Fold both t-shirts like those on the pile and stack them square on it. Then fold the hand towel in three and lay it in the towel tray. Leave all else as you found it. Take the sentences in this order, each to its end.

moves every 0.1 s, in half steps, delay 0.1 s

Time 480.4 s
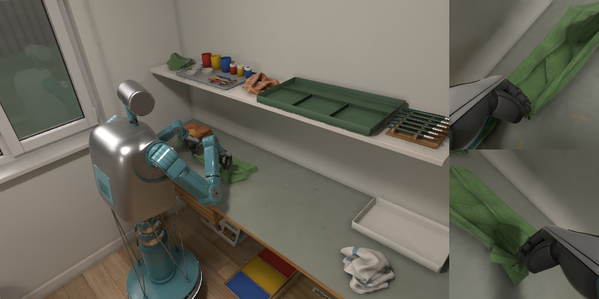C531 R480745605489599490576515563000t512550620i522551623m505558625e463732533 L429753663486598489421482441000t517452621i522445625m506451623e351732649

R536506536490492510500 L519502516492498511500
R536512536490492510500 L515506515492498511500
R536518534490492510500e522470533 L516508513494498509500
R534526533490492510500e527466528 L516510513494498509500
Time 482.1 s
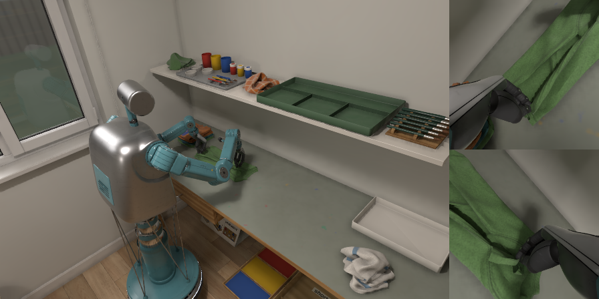C531 R496754620473592472563539567000t512550620i522551623m505558625e473717550 L436757668470592476427462443000t517452621i522445626m506451623e365726652

R509508508495500503500t506517491i497486493m499489495 L507508504t502480489i497521490m499504497
R513502509t504500500i499497499m499495498 L507504504t500497498i498509496m499497500
R510500510t502481504i498511502m499505500 L507500504t498516503i499494499m499487502
R506500509t502484505i496511503m500500499 L506498503t498513504i499499500m499492503
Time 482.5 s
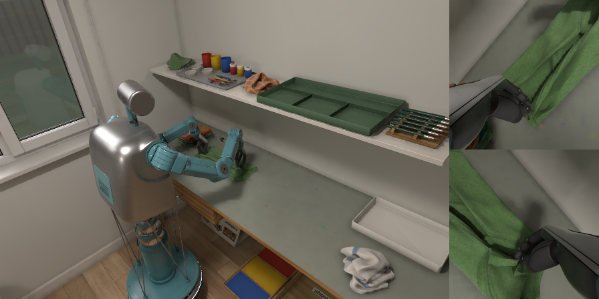C531 R497756622471591469562542566000t513550620i526548623m504558626e474714553 L437758669467591475428459444000t517451621i523444626m505451623e367725652

R508500510t504477505i496515502m500505499 L507498505t499518503i499494499m499489502
R512498511t502491502i498506501m500501500 L509498508t500508501i500497500m500496500
R519494516t500492500i500507500m500506500 L514494513t500508500i500492500m500493500
R524492521t500500499i501501500m500502501 L517488516t500501500i500497500m500498500
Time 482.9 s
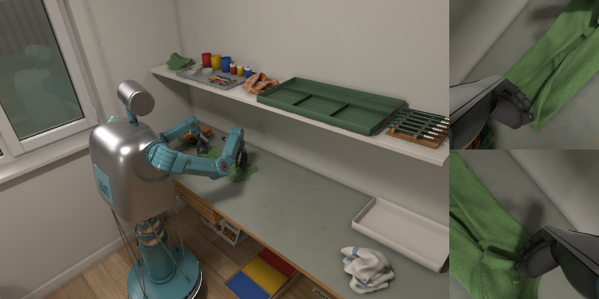C531 R500756624471591469562542566018t516529625i520564626m504562625e474712555 L438758670467591475428459444016t515469624i521439625m504438625e369724653

R524488523t500495499i501505499m500507500 L517484518t500505500i500493500m500494500
R523484519502500498500t500491500i500509500m500510500 L513480515500500498500t500509500i500490500m500491500
R516476513507500495500 L508476510503500494500
R509472508510500492500t500495500 L505472505505500493500m500495500
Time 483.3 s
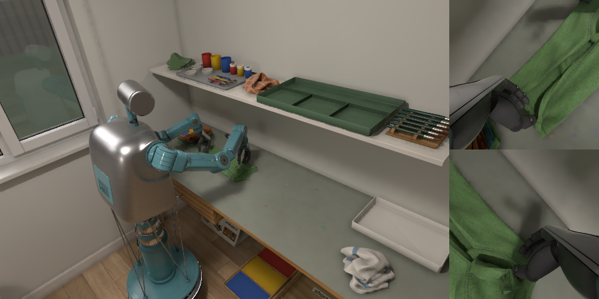C531 R505753629471591470562542566030t515524624i521570625m504570625e475706561 L442755674468591475428459444030t515475624i521430625m504431625e373720654

R504476503508500491500m500501500 L504474503505500493500i500499500
R500482502505500495500 L502478502505500495500
R500488502503500496500
hold
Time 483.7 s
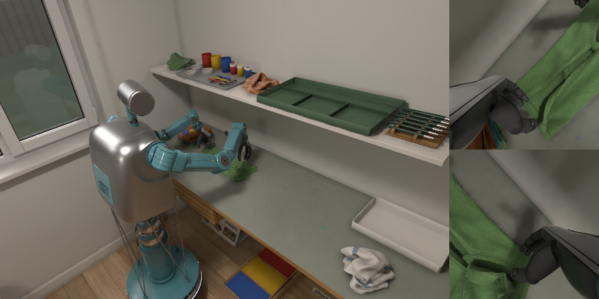C531 R506749630476594474564535568040t515520624i521574626m504574625e476707559 L443750674472593478426464443040t515480624i521426625m504426625e372720655

R500500500
L500500500
hold
R502496498502496500500 L503494496500504498500
R505486495504492499500 L506484491501508496500
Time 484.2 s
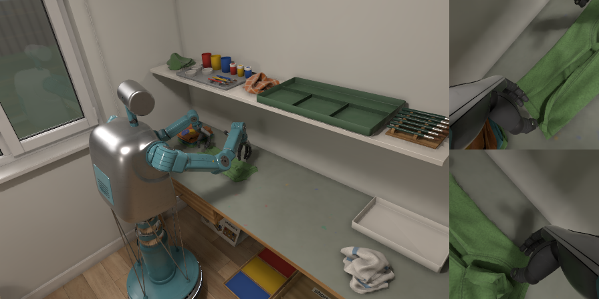C531 R506748630477594475564534569040t515519624i521574626m504574625e476707558 L443749675472594479426465443040t515480624i521426625m504426625e372720655

R508476491507486497500 L510474482504514493500
R511470486507480495500 L516464471504520491500
R514466482509476494500 L520460461504524489500
R514466482511476494500 L521460455506524489500
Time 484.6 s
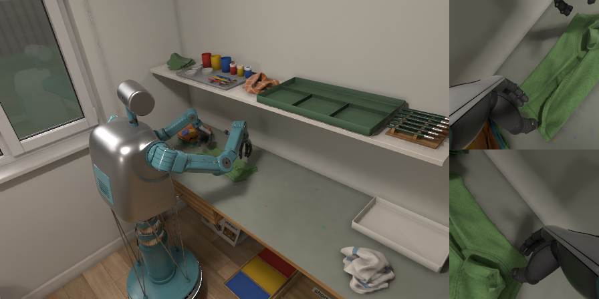C531 R508742628482596478557529577040t515519624i521574626m504574625e478707555 L445743670476596484418471451040t515480624i521426625m504426625e372720655

R513468484511476494500 L523464454506524489500
R515472485509476494500 L527468454504524489500e509488508
R515476485509476494500 L530472453504524489500e508484512
R511482484509474494500 L530476453504522489500e511490504
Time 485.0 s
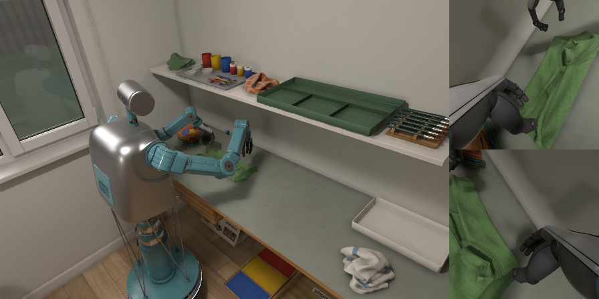C531 R511736625491598483543519588040t515519624i521574626m504574625e481707549 L451736661482598492408480465040t515480624i521426625m504426625e374719655

R511486484511474496500 L532482449504524491500e515490499
R511488486511472498500 L537488446502526490500e516484503
R511488488510470500500 L537490444500526492500e517478505
R511490488508468500500 L536490440499528494500e520474510
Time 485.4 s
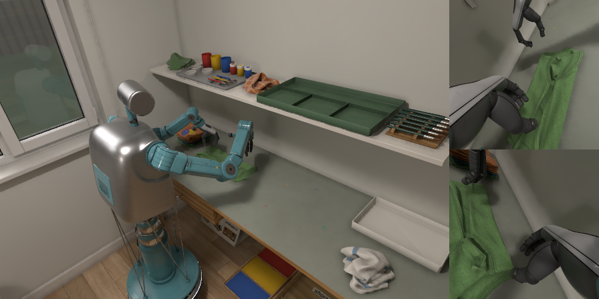C531 R514733622497599489525511596040t515519624i521574626m504574625e484708543 L458732650488599498402488482040t515480624i521426625m504426625e377716656

R511490486510468502500 L539488434499528494500e524468511
R511492484510468502500 L542490433499526494500e531474498
R513492484510470500500 L544490429498526491500
R513494486510470500500 L548492424498528491500
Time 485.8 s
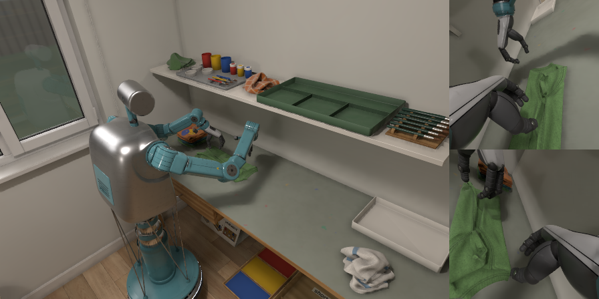C531 R516731619498600496501504600040t515519624i521574626m504574625e486707540 L467730636492600500400492502040t515480624i521426625m504426625e383710657

R513496486508468500500 L548494422500528492500
R511496486508468500500 L550498420500528492500
R509496487508472500500 L547500426499524494500e539484467
R508498489508478500500 L539500436499520494500e533476478
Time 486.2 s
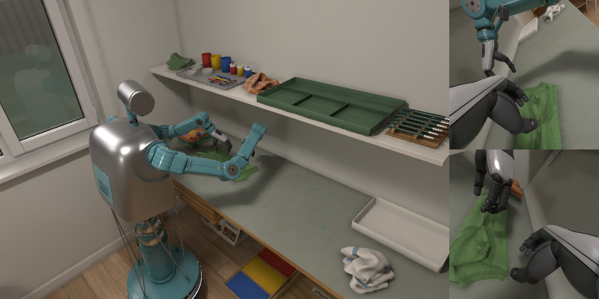C531 R519730616499600502478498598040t515519624i521574626m504574625e487705539 L478729620498600500403498522040t515480624i521426625m504426625e392708649

R505500495504486501500 L527500456499514496500e523480488
R502500498502494500500 L512502480e509490496
R500500500500498500500
R500500500
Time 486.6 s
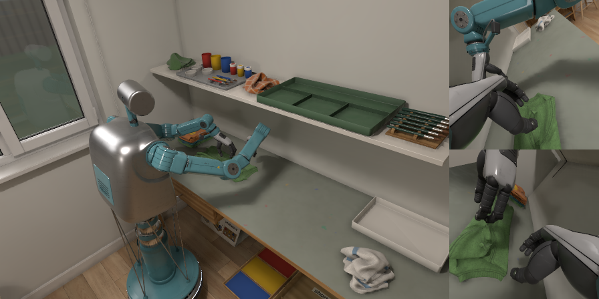C531 R520730616498600505470495595040t515519624i521574626m504574625e488703539 L482729612499600500405499530040t515480624i521426625m504426625e397704646

hold
hold
hold
R498506500e502506498 L500504498e503510496
R498520500e504524501 L501520496e505532493
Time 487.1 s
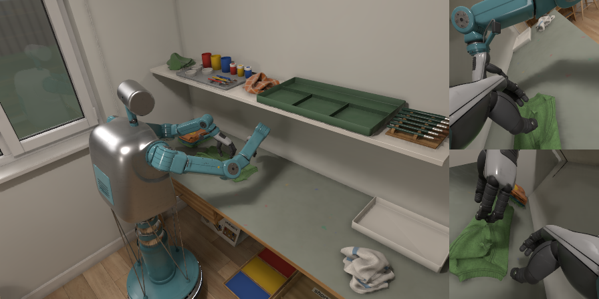C531 R519730616498600505470495595040t515519624i521574626m504574625e488703539 L482729612500600500405500530040t515480624i521426625m504426625e397704646

R500540500498500502500e504546503 L500538498e506554491
R502552500e503556505 L502550500e505564493
R502550500e504558501 L502550500e505564495
R500540500e506556499 L500542500e507560495
